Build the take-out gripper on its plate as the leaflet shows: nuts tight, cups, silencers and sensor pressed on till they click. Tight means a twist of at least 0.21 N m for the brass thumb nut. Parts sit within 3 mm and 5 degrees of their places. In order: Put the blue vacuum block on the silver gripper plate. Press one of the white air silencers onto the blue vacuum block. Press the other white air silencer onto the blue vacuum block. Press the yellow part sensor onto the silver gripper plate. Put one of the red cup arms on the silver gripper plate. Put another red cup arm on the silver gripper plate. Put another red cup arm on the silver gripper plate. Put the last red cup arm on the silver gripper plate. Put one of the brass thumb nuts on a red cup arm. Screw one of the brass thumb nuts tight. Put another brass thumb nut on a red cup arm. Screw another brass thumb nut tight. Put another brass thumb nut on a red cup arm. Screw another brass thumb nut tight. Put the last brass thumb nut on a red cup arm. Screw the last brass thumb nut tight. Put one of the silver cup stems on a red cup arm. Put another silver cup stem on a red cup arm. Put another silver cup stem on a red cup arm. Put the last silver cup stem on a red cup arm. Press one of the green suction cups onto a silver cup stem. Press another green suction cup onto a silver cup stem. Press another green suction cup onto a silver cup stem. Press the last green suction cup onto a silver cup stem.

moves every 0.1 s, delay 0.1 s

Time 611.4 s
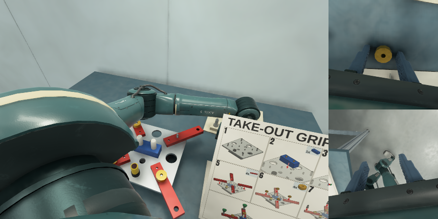C540 R621591195501600500495500400061e587540127 L558628339500600500587501451052e483572345 E550540

L500500500500500500460
L500500500500500500460
L500500500500500500467
hold
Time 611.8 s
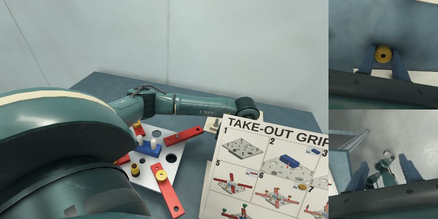C540 R621591195501600500495500400061e587540127 L558628339500600501587500451031e483572345 E550540

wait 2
L500496500
L500491500
L499486500500499500500
L496481501500496500500
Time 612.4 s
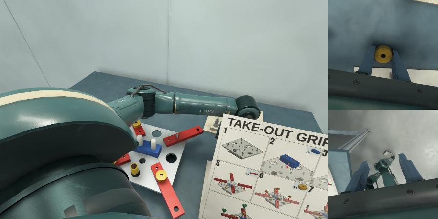C540 R621591195501600500495500400061e587540127 L558626339500600500587500451031e483570346 E550540

L488473502500489501500
L478469503500481501500e482487509
L468470505500470500500e470486510
L459474506500461500500
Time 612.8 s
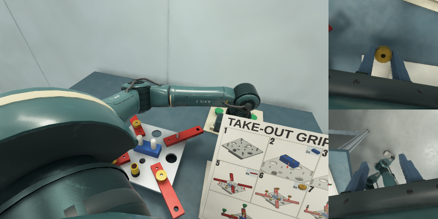C540 R621591195501600500495500400061e587540127 L551613340500600501596500472031e474565350 E550540

L454481507499458500500
L454486508499457500500
L454487508499457501500
L455487508499458501500
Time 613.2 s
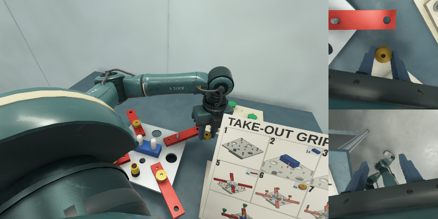C540 R621591195501600500495500400061e587540127 L531605344500600500594500535031e454560350 E550540

L460489507500463501500
L467491505500469501500
L475493503500476500500
L484496502500484500500
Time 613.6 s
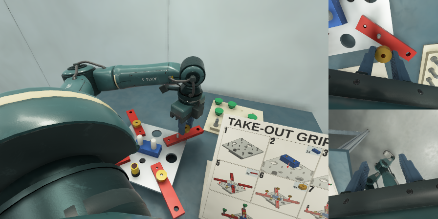C540 R621591195501600500495500400061e587540127 L514600346500600500563500578031e439554348 E550540

L492502502
L498508501499498500500
L500508500
L499505500
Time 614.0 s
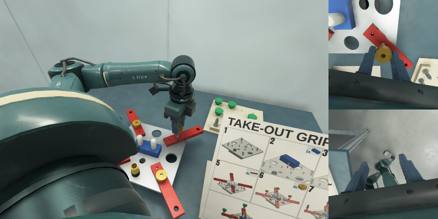C540 R621591195501600500495500400061e587540127 L511602347500600499554501584031e437553347 E550540

L499503500
L500501500
hold
hold
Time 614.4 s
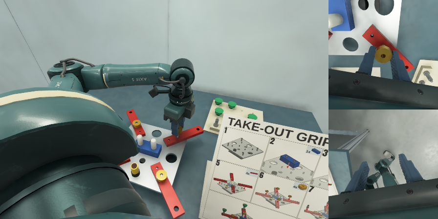C540 R621591195501600500495500400061e587540127 L511603347500600499555501584031e436553347 E550540

L500501500
L500503500
L500505500
L501505500
L501505500
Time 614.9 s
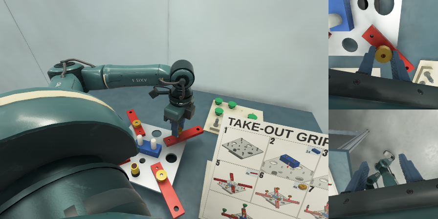C540 R621591195501600500495500400061e587540127 L511605347500600499555501584031e436554347 E550540

L500504500
L499504500
L499505500
L500505500
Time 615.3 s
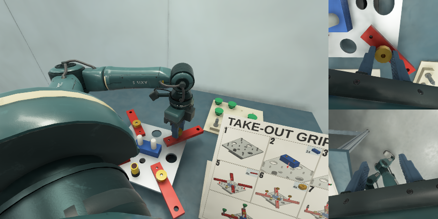C540 R621591195501600500495500400061e587540127 L511607347500600499555501584031e436554347 E550540

L500505500
L500505500
L500504500
L500504500
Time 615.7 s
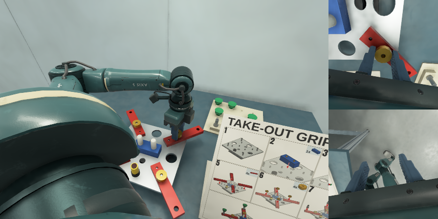C540 R621591195501600500495500400061e587540127 L511609347500600500555500584031e436554347 E550540

hold
L500500500
hold
hold
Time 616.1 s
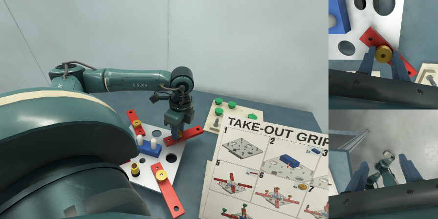C540 R621591195501600500495500400061e587540127 L511609347500600500555500584031e436554347 E550540

hold
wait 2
L500500500500525500500
L500500500500550500500
L500501500500557500500
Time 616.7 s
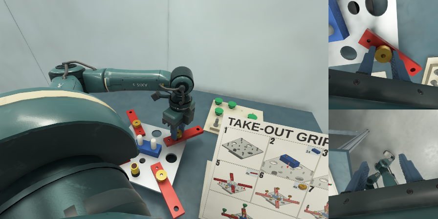C540 R621591195501600500495500400061e587540127 L511609347500600500581501558031e436554347 E550540

L500501500500558500500
L500501500500558500500
L500501500500558500500
L500501500500559500500
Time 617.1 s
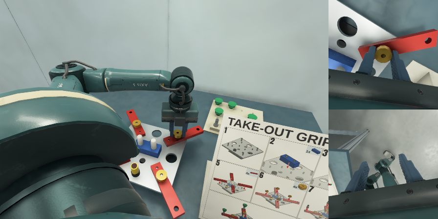C540 R621591195501600500495500400061e587540127 L512609347499600500597501474031e437554347 E550540

L500501500500559500500
L500501500500558500500
L500501500500559500500
L500501500500559500500
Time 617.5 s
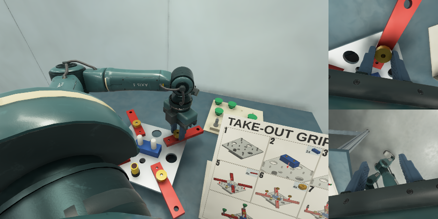C540 R621591195501600500495500400061e587540127 L512609346500600501539501408031e437554347 E550540

L500501500500558500500
L500501500500558500500e500495501
L500501500500559500500
L500501500500559500500
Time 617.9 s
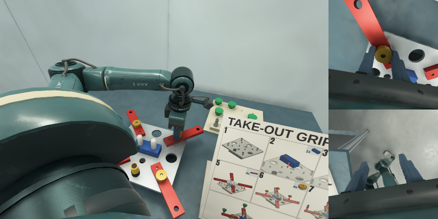C540 R621591195501600500495500400061e587540127 L512609346500600501453501412031e436552347 E550540

L500501500500558500500
L500501500500558500500
L500501500500558500500
L500501500500558500500
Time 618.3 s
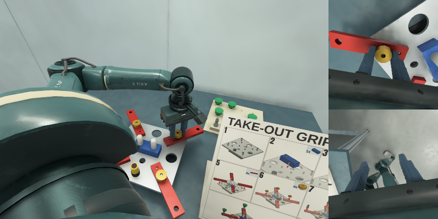C540 R621591195501600500495500400061e587540127 L511609346501600500405501470031e436552347 E550540

L500501500500558500500
L500501501500558500500
L500501501500558501500
L500501500500559501500
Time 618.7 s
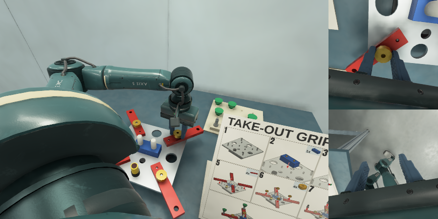C540 R621591195501600500495500400061e587540127 L511609346500600500423500564031e436552347 E550540

L500501500500555500500
L500501500500533500500
L500501500500512500500
hold
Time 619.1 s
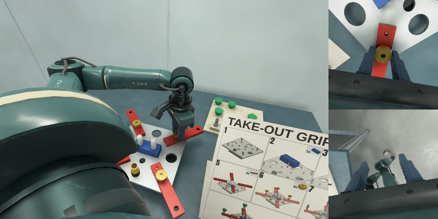C540 R621591195501600500495500400061e587540127 L511609347500600500466500594031e436552347 E550540

hold
L500501500500500500514
L500501500500500500510
hold
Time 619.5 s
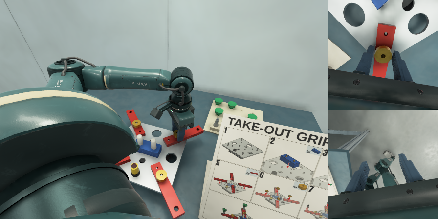C540 R621591195501600500495500400061e587540127 L511609346500600500466500594045e436552347 E550540

hold
L500500500500496500500
L500500500500477500500
L500500500500456500500
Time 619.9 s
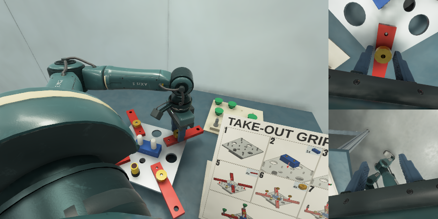C540 R621591195501600500495500400061e587540127 L511609346500600500453500588041e436552347 E550540

L500500500500447500500e501499500
L500499500500446500500
L500499500500445500500
L500500500500445500500
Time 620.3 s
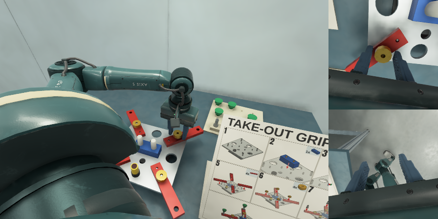C540 R621591195501600500495500400061e587540127 L511609346500600500406500535041e436552347 E550540

L500500500500445500500
L500500500500445500500
L500500501500446500500
L501500501500446500500
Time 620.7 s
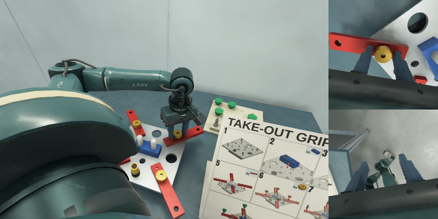C540 R621591195501600500495500400061e587540127 L511609346500600500417500445041e436553347 E550540

L500500500500445500500e502497501
L500500499500445500500
L500499500500446500500
L500500500500446500500
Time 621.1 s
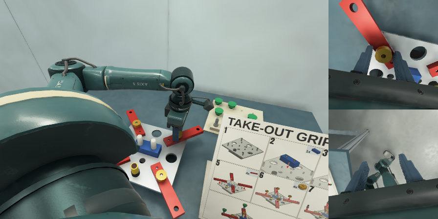C540 R621591195501600500495500400061e587540127 L512609346500600500485500401041e436553347 E550540

L500500500500445500500
L500500499500445500500
L500500499500446500500
L500500500500446500500
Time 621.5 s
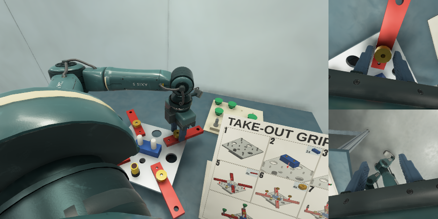C540 R621591195501600500495500400061e587540127 L512609346500600500563500422041e436553347 E550540

L500500500500445500500
L500500500500445500500
L499500500500446500500
L499500500500446501500
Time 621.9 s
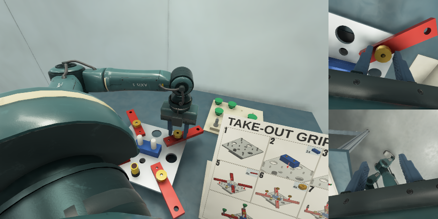C540 R621591195501600500495500400061e587540127 L512609347500600500600500495041e436554346 E550540

L500500500500445501500
L500500500500445500500
L500500500500445500500
L500500500500450500460e499499500
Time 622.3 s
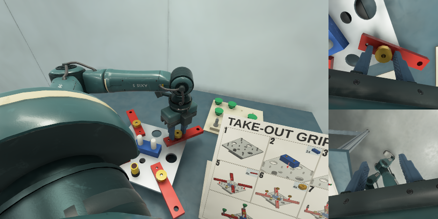C540 R621591195501600500495500400061e587540127 L511609347500600500570500571041e436555346 E550540

L500500500500469500500
L500500500500489500500
hold
L500500499500504500500
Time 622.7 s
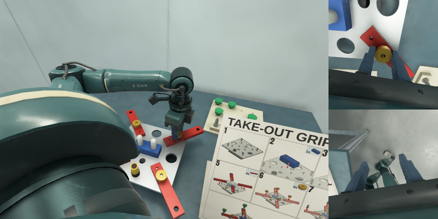C540 R621591195501600500495500400061e587540127 L511609347500600500548500588031e436555346 E550540

L500500499500524500500
L500500499500544500500
L500500499500553500500
L500500500500556500500
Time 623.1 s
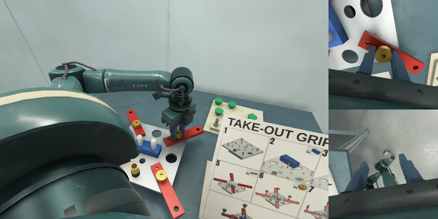C540 R621591195501600500495500400061e587540127 L511609347500600500587500550031e436555346 E550540

L500500500500555500500
L500500500500554500500
L500500500500555500500
L500500500500556500500
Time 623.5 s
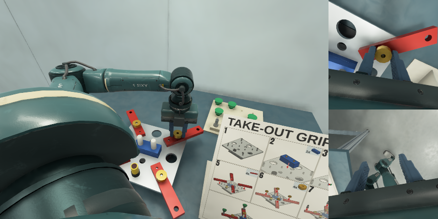C540 R621591195501600500495500400061e587540127 L512609347500600500595500468031e436554347 E550540

L500500500500555500500
L500500500500555500500
L500500500500555500500e500495501
L500500500500555500500
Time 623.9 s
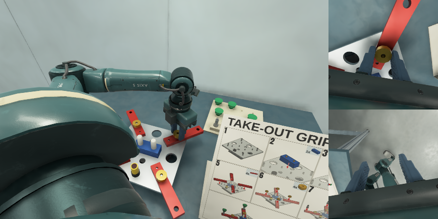C540 R621591195501600500495500400061e587540127 L512609346500600500540500408031e436554347 E550540

L500500500500555500500
L500500500500555500500
L500500500500554500500
L500500500500554500500
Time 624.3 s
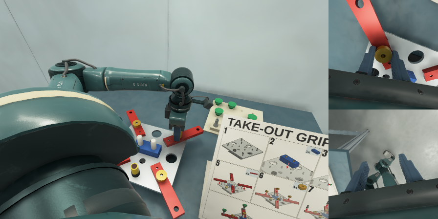C540 R621591195501600500495500400061e587540127 L512609346500600500459500409031e436553347 E550540

L500500500500555500500
L500500500500556500500
L500500500500555500500
L500500500500555500500
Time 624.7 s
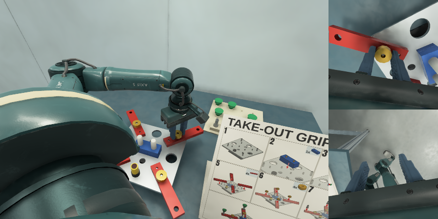C540 R621591195501600500495500400061e587540127 L511609346500600500405500470031e436553347 E550540

L500500500500554500500
L500500500500554500500
L500500500500555500500
L500500500500555500500
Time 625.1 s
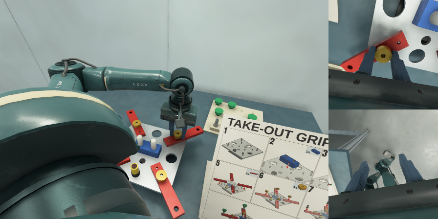C540 R621591195501600500495500400061e587540127 L511609346500600500414500551031e436552347 E550540

L500500500500554500500
L501500500500551500500
L501500500500532500500
L501500500500512500500
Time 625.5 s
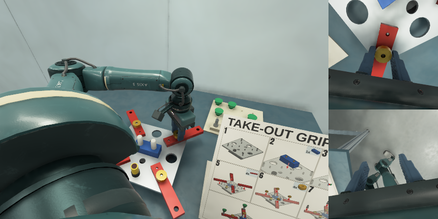C540 R621591195501600500495500400061e587540127 L511609346500600500465500594031e436552347 E550540

hold
hold
L500500500500499500515
L500500500500499500510
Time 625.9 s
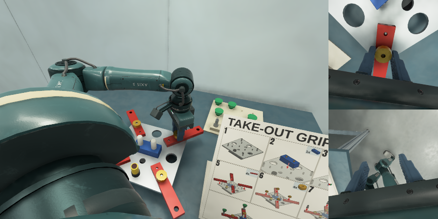C540 R621591195501600500495500400061e587540127 L511609346500600500467500594033e436552347 E550540

hold
hold
L500500500500496500500
L500500500500477500500e501497501
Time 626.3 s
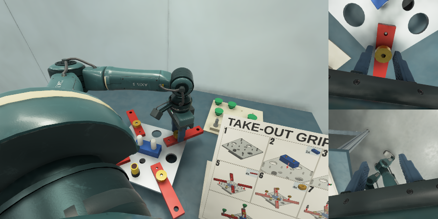C540 R621591195501600500495500400061e587540127 L511609346500600500464500593041e436552347 E550540

L500500501500456500500
L500500501500447500500
L500501500500446500500
L500500500500446500500
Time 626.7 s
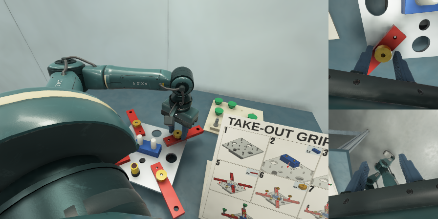C540 R621591195501600500495500400061e587540127 L511609346500600500411500545041e437552347 E550540

L500500500500445500500
L500500500500445500500
L500500500500445500500
L500500500500445500500
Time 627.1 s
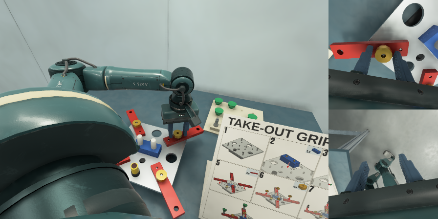C540 R621591195501600500495500400061e587540127 L511609346500600500407500464041e437553347 E550540

L500500500500445500500
L500500499500446500500
L500500499500445500500
L500500500500445500500e499498500
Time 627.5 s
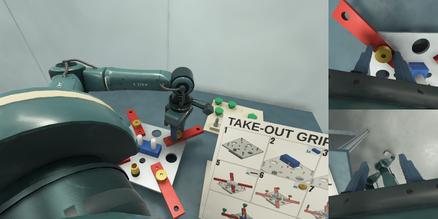C540 R621591195501600500495500400061e587540127 L512609346500600500455500411041e437553347 E550540

L500500500501445500500
L500500500501446500500
L500500500500446500500
L500500500500446500500
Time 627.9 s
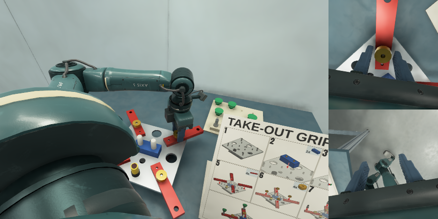C540 R621591195501600500496500400061e587540127 L512609346500600501546501411041e437554347 E550540

L500500500500445500500
L500500500500445500500
L500500500500446500500
L500500500500446500500
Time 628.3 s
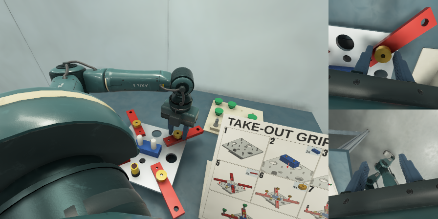C540 R621591195501600500495500400061e587540127 L512609347499600500597501475041e437555347 E550540

L500500499500446500500
L500501499500445500500e499499500
L500501500500445500500
L500500500500445500500
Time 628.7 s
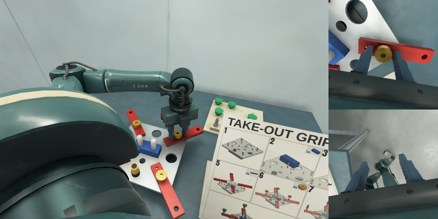C540 R621591195501600500495500400061e587540127 L512610347500600500583500555041e436555347 E550540

L500499500500450500460
L500499500500469500500
L500500500500489500500
hold
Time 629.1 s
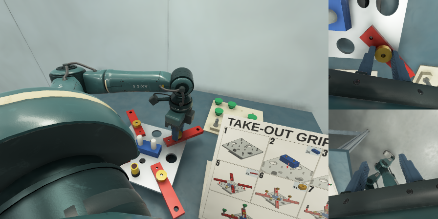C540 R621591195501600500495500400061e587540127 L511609347500600500547500588031e436555346 E550540

L500500500500504500500
L500500500500523500500
L500500500500544500500
L500500500500553500500
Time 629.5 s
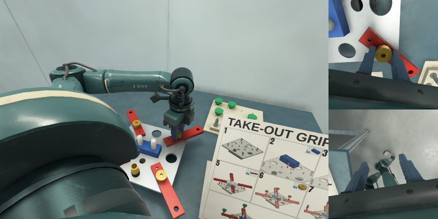C540 R621591195501600500495500400061e587540127 L512609347500600500575500566031e436555346 E550540

L499500500500555500500
L499500500500555500500
L499500500500554500500
L499500500500554500500
